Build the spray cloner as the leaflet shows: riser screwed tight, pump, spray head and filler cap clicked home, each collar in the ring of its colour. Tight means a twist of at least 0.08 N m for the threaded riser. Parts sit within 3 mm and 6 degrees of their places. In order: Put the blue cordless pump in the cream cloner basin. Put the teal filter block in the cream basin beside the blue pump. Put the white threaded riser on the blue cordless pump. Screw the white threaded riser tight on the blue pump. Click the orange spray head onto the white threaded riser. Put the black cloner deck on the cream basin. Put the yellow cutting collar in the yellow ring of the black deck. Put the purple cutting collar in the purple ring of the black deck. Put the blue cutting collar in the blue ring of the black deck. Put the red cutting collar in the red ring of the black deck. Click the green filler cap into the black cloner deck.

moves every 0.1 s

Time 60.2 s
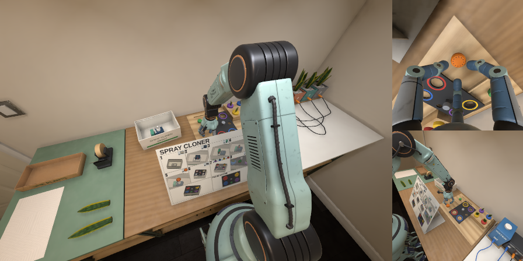C550 R519660373501600500449500586039t500472646i524514646m476514646e533533316 E482550

R500500500500500500500
hold
Rt500497500i503501500m497502500
R500504500t500494500i505503500m495503500
R500510500
R500518500
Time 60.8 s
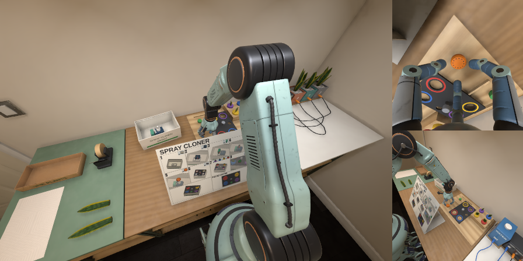C550 R519663374500600500448500586050t500467646i528517646m471516646e533534317 E482550

R500525501
R500524501
R500517500
R500509500
R500504500
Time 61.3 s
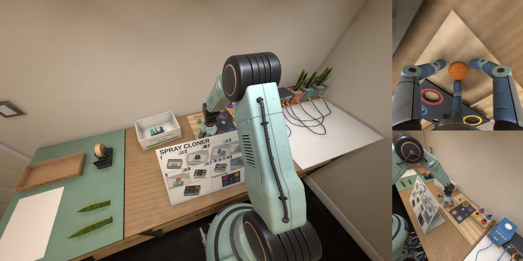C550 R519672374501600500448500586051t500466646i529517646m471516646e531540323 E482550

hold
hold
R499499501t500508500i494496500m507497500
Rt500502500i498499500m503499500
R499499501t500508498i489494497m511494497
Rt500515495i481489492m519489492
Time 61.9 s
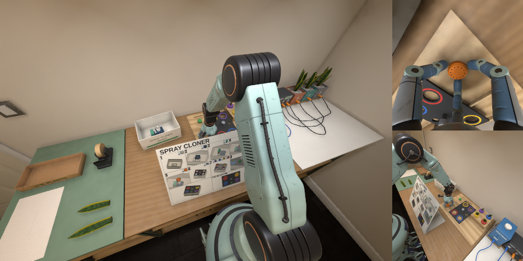C550 R519672374500600500449500586040t500471646i524514646m476514646e531540323 E482550

Rt500503501i497498501m502498501
Rt500502500i498499500m502499500
Rt500509496i488493495m512493495
R500499500t500517492i479488488m521488488
R500491500t500517492i479488488m521488488
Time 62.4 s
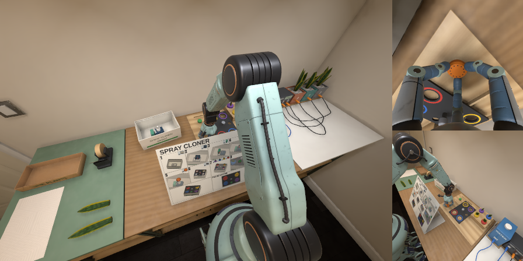C550 R519671374500600500448500586026t500477644i518510644m482510644e531540322 E482550

R499479500t500513495i484491492m516491492
R493464501501499500500t500503499i491496496m508496497
R485451503t500495503i504503504m497502503
R471453506500498500500t500490506i513508508m487508508
R458462508
